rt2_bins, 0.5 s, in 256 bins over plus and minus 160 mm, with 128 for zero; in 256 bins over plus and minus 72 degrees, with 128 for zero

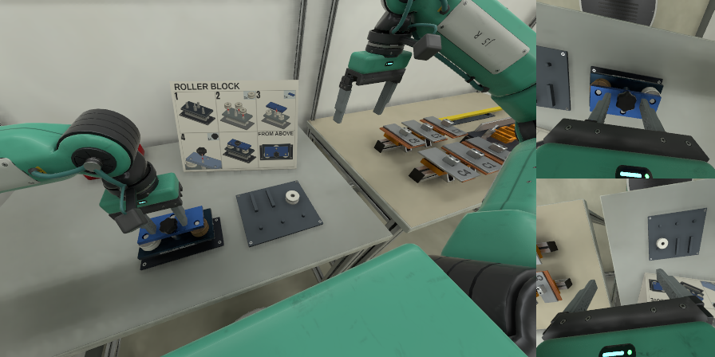R 436 -380 265, 0 0 -100, 0 100 0, 110. L 395 104 114, 0 0 -100, 5 100 0, 54. Base. Camera 130 -30 463, 65 -25 -72, -36 -93 0

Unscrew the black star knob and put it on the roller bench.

0 128 128 128 128 128 128 0 128 128 122 129 127 128 130 128 128 128
